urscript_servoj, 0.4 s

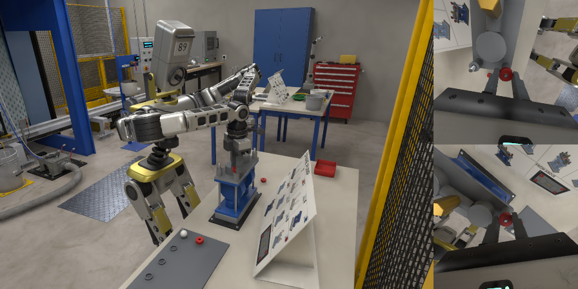R joints 108 29 -97 93 -74 91 4, 455 -101 244, 0 0 -100, 85 -52 0, 27. L joints 124 31 -110 114 -63 78 -12, 363 91 244, 0 0 -100, -100 -5 0, 27. Torso joints 384. Base. Camera 877 -859 696, -51 77 -39, 83 55 -1
servoj([1.8921, 0.5065, -1.6943, 1.6172, -1.2865, 1.5920, 0.0782]) # right
rq_move(192) # right
servoj([2.1725, 0.5428, -1.9184, 1.9895, -1.1076, 1.3668, -0.2174]) # left
rq_move(192) # left
set_torso([0.384])
set_base([0.000, 0.000, 0.0000])

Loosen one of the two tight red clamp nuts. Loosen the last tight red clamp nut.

servoj([1.8393, 0.5085, -1.6223, 1.6111, -1.3304, 1.6423, -0.8317]) # right
rq_move(255) # right
servoj([2.2970, 0.4863, -2.0588, 1.9783, -1.0099, 1.2660, 0.6455]) # left
rq_move(255) # left
set_base([0.000, 0.000, 0.0003])
